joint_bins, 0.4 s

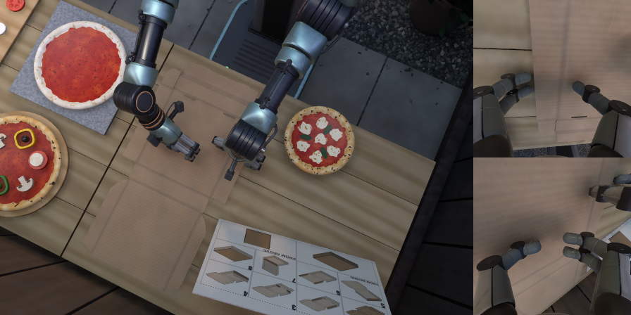R joints 33 -12 42 22 -63 -90, 603 1 23, 18 51 -84, 0 86 52, 30, tips 0 -24 130, 12 23 130, -12 23 130. L joints 25 -10 60 -4 -85 95, 544 126 14, 0 -9 -100, 0 -100 9, 61, tips 0 40 139, 12 -39 140, -12 -39 140. Torso joints 822. Base. Camera 706 207 1086, -14 -7 -99, -44 90 0

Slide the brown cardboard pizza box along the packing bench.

128 128 128 128 128 128 69 128 128 128 128 128 128 128 128 128 129 126 126 127 129 129 124 128 128 128 128 128 128 128 128 128 128 128 128 128
